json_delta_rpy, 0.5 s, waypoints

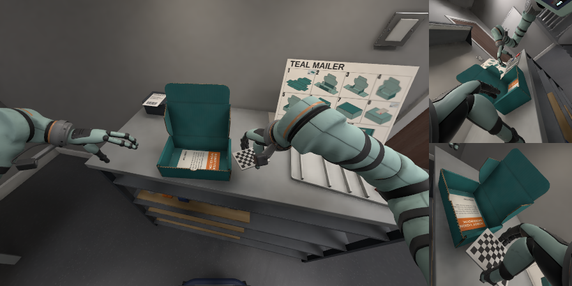R 476 -105 947, 0 -1 -100, 94 35 -1, 59, tips 13 1 105, 18 73 105, 4 73 105. L 486 279 944, 10 -36 -93, -25 89 -38, 81, tips 13 10 103, 18 -90 104, 3 -90 105. Base. Head 0 31. Camera 211 1 1268, 70 0 -71, 0 -100 0

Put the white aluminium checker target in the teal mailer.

{"right": {"position": {"x": 17.3, "y": 140.1, "z": -5.5}, "rotation": {"roll": 0.2, "pitch": -0.1, "yaw": -20.9}, "grip": 0.55, "thumb": {"thumb_x": -0.2, "thumb_y": 13.8, "thumb_z": 0.1}, "index": {"index_x": -0.2, "index_y": -8.6, "index_z": -0.1}, "middle": {"middle_x": 0.1, "middle_y": -5.6, "middle_z": -1.1}}, "left": {"position": {"x": -0.2, "y": 0.7, "z": -0.2}, "rotation": {"roll": -0.1, "pitch": 0.0, "yaw": 0.0}, "thumb": {"thumb_x": -0.1, "thumb_y": -0.2, "thumb_z": 0.2}, "index": {"index_x": -0.1, "index_y": 0.1, "index_z": 0.4}, "middle": {"middle_x": -0.1, "middle_y": 0.2, "middle_z": 0.0}}, "base": {"forward": 0.2, "left": 0.0, "turn_left": 0.0}, "head": {"pan": -0.1, "tilt": 0.0}}
